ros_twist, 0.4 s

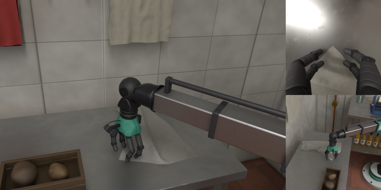R 678 494 743, -1 4 -100, 93 36 0, 53, tips 18 -35 147, 18 35 146, -18 35 146, -18 -35 146. Camera -31 702 1350, 84 -31 -46, -32 -95 5

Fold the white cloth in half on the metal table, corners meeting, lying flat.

twist: {linear: {x: 0.000, y: 0.000, z: -0.022}, angular: {x: 0.00, y: 0.00, z: 0.00}}
gripper: {position: 0.053}
thumb: {thumb_x: 0.000, thumb_y: 0.000, thumb_z: 0.000}
index: {index_x: 0.000, index_y: 0.000, index_z: 0.000}
middle: {middle_x: 0.000, middle_y: 0.000, middle_z: 0.000}
ring: {ring_x: 0.000, ring_y: 0.000, ring_z: 0.000}
